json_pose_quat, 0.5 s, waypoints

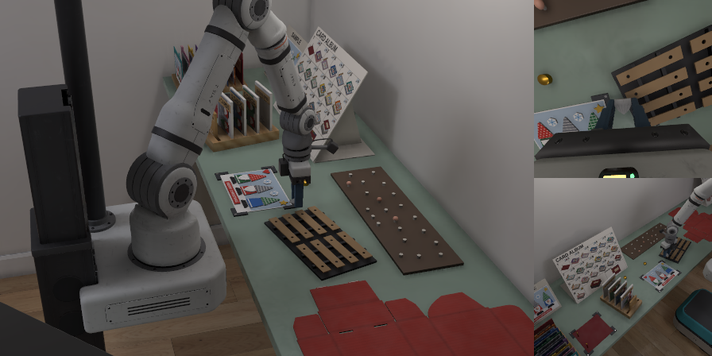R 427 228 46, 2 0 -100, -13 -99 0, 29. Base. Camera -109 -1360 1035, 24 84 -48, 96 -28 0
{"arm": {"position": [0.427, 0.228, 0.046], "rotation": [0.000, 0.998, -0.064, 0.008], "gripper": 0.029}, "base": [0.000, 0.000, 0.000]}

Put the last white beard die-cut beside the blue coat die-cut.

{"arm": {"position": [0.352, 0.300, 0.043], "rotation": [-0.004, 1.000, -0.007, 0.003], "gripper": 0.028}}
